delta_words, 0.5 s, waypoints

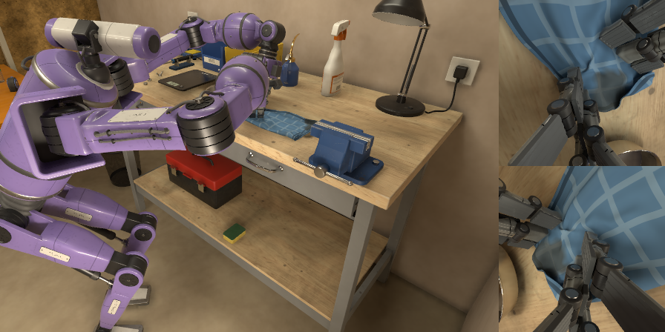R 11 481 1049, 2 83 56, 5 56 -83, 0. L 26 478 1127, -21 95 -23, -61 -31 -73, 0. Camera 1397, 0 55 84, 100 0 0

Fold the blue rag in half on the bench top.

R left 10 up 2 away 5 tipaway 0 open 1 L down 4 tipaway 0
